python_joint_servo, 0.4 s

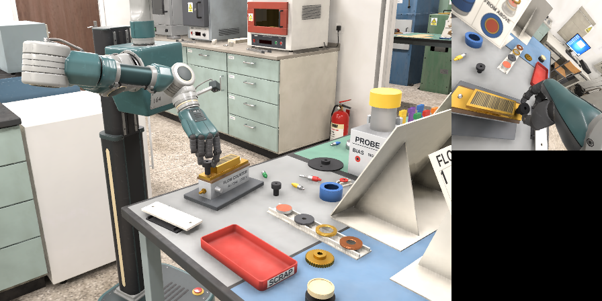R joints 124 62 -124 138 -121 81 -80, 437 -198 114, 1 0 -100, 93 -36 1, 7, tips 6 31 124, 25 62 126, 6 44 69, -10 41 62, -22 41 55. Torso joints 655. Base. Camera 1084 -1032 524, -54 77 -34, 82 57 -2
arm.servo_j([2.158, 1.088, -2.170, 2.417, -2.109, 1.405, -1.397])
arm.gripper.move(0.007)
arm.move_thumb(0.006, 0.031, 0.124)
arm.move_index(0.025, 0.062, 0.126)
arm.move_middle(0.006, 0.044, 0.069)
arm.move_ring(-0.010, 0.041, 0.062)
arm.move_little(-0.022, 0.041, 0.055)
torso.move(0.655)
base.move(0.000, 0.000, 0.000)

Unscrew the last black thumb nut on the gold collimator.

arm.servo_j([2.157, 1.090, -2.172, 2.416, -2.111, 1.403, -1.399])
arm.gripper.move(0.003)
arm.move_thumb(-0.002, 0.033, 0.124)
arm.move_index(0.032, 0.061, 0.125)
arm.move_middle(0.007, 0.044, 0.069)
